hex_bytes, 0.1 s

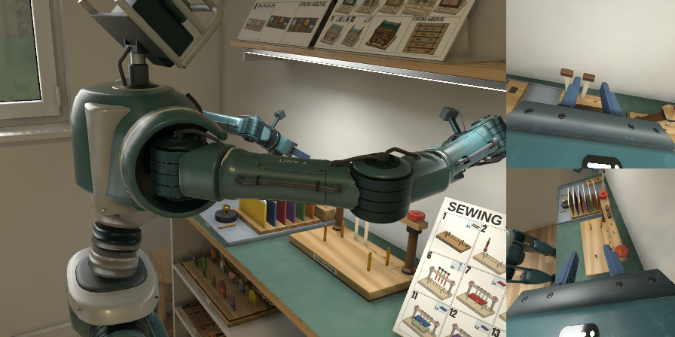R 346 315 971, -37 60 71, 88 -1 47, 47. L 167 418 1486, 78 48 40, 46 0 -89, 37. Base. Camera 615, 1 30 95, 100 -2 0

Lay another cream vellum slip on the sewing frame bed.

8008008008008008009268017FA801800800800AA8800800800
